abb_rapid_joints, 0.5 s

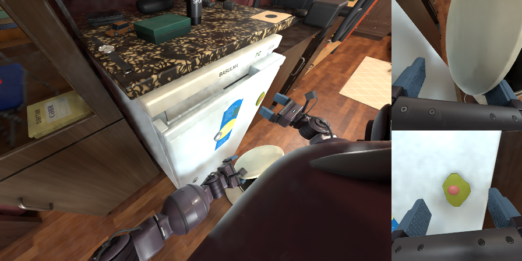R joints 8 12 52 117 -55 35 -92, 465 -562 691, 100 0 1, 0 -99 12, 94. L joints 81 3 -87 67 -1 -3 2, 398 -351 465, -7 -94 -33, -85 23 -47, 94. Torso joints 5. Camera 362 -49 1065, 45 -40 -80, -66 -75 0
T_ROB_R: MoveAbsJ [8.0,12.4,52.4,117.1,-55.4,34.8,-92.3], vmax, fine, tool0;
T_ROB_R: g_MoveTo 94.0;
T_ROB_L: MoveAbsJ [81.4,2.6,-86.6,66.6,-1.5,-2.6,2.5], vmax, fine, tool0;
T_ROB_L: g_MoveTo 94.0;
Set_torso [5.3];

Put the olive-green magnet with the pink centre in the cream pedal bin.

T_ROB_R: MoveAbsJ [11.2,16.1,49.7,114.8,-58.3,31.3,-91.4], vmax, fine, tool0;
T_ROB_R: g_MoveTo 71.0;
